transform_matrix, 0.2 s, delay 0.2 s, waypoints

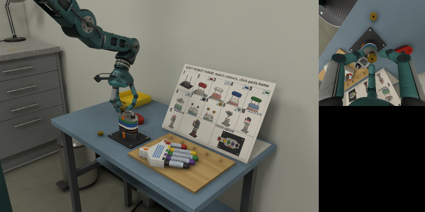R 486 -33 135, 0 -1 -100, 100 6 0, 41, tips 0 -29 153, 25 14 152, -25 14 153. Base. Camera -374 -760 590, 78 50 -38, 54 -84 -1
matrix: -0.058 0.998 0.003 0.486 0.998 0.058 -0.009 -0.033 -0.009 0.002 -1.000 0.135; gripper: 0.041; thumb: 0.000 -0.029 0.153; index: 0.025 0.014 0.152; middle: -0.025 0.014 0.153
base: 0.000 0.000 0.000

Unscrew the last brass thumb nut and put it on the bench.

matrix: 0.764 0.646 -0.001 0.486 0.646 -0.764 -0.002 -0.033 -0.002 0.001 -1.000 0.135; gripper: 0.040; thumb: 0.000 -0.028 0.152; index: 0.025 0.015 0.152; middle: -0.025 0.014 0.152
